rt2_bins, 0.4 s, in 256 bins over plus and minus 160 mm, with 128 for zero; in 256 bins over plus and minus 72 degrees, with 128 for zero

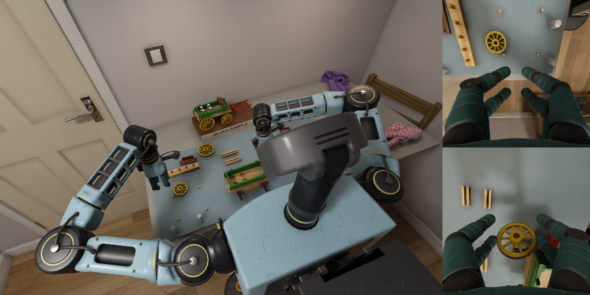R 449 -140 894, 2 -15 -99, -99 -16 1, 58, tips 19 -37 131, 19 37 131, -19 39 131, -19 -38 131. L 401 297 985, 0 0 -100, -100 2 0, 15, tips 19 15 131, 19 -16 131, -19 -16 131, -19 16 131. Base. Camera -100 190 1629, 66 -16 -74, -33 -94 -8

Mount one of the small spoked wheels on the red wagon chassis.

0 142 150 127 147 133 184 121 128 128 128 128 128 128 128 128 128 128 128 128 128 128 128 128 128 128 221 128 128 128 128 128 128 128 128 128 128 128 128 128 128 128
